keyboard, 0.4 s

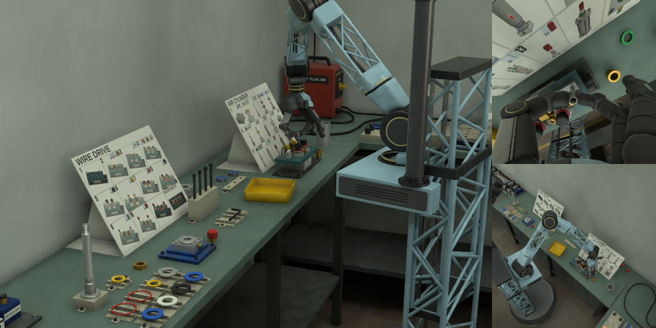R 199 706 2765, 5 100 2, 84 -6 54, 9, tips 0 -19 157, 30 95 176, 0 14 159, -30 94 177. Base. Camera 809, 0 28 96, 100 1 0

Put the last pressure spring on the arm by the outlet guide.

> f17 x9 thumb 0 -4 2 middle 0 5 3
